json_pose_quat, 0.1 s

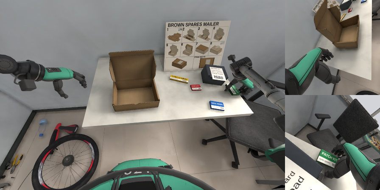R 496 -614 16, 0 -2 -100, -14 -99 2, 70, tips 15 4 124, 21 90 126, 4 89 125, -12 90 122, -27 91 109. L 453 266 151, 0 0 -100, -67 74 0, 70, tips 15 -4 124, 21 -90 125, 4 -89 125, -13 -90 122, -27 -90 109. Base. Head -5 48. Camera 120 -7 535, 59 -6 -80, -9 -100 1
{"right": {"position": [0.496, -0.614, 0.016], "rotation": [0.009, 0.998, -0.070, -0.001], "gripper": 0.070, "thumb": [0.015, 0.004, 0.124], "index": [0.021, 0.090, 0.126], "middle": [0.004, 0.089, 0.125], "ring": [-0.012, 0.090, 0.122], "little": [-0.027, 0.091, 0.109]}, "left": {"position": [0.453, 0.266, 0.151], "rotation": [0.001, 0.359, -0.934, -0.001], "gripper": 0.070, "thumb": [0.015, -0.004, 0.124], "index": [0.021, -0.090, 0.125], "middle": [0.004, -0.089, 0.125], "ring": [-0.013, -0.090, 0.122], "little": [-0.027, -0.090, 0.109]}, "base": [0.000, 0.000, 0.000], "head": [-0.087, 0.836]}

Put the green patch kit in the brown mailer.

{"right": {"gripper": 0.064, "thumb": [0.015, 0.009, 0.124], "index": [0.021, 0.087, 0.126], "middle": [0.004, 0.084, 0.125], "ring": [-0.012, 0.085, 0.122], "little": [-0.027, 0.086, 0.110]}, "left": {"thumb": [0.015, -0.005, 0.124], "index": [0.021, -0.089, 0.126], "little": [-0.027, -0.091, 0.108]}}
